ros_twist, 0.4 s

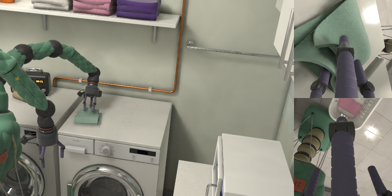R 425 -102 1006, 0 0 -100, 88 -48 -1, 99. L 381 573 901, 8 -66 -75, 8 -74 66, 46. Camera 998 -1273 1916, -13 89 -43, 98 17 6

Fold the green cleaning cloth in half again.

right_twist: {linear: {x: 0.000, y: 0.000, z: 0.000}, angular: {x: 0.00, y: 0.00, z: 0.00}}
right_gripper: {position: 0.099}
left_twist: {linear: {x: 0.000, y: 0.025, z: 0.049}, angular: {x: 0.07, y: 0.01, z: 0.00}}
left_gripper: {position: 0.055}
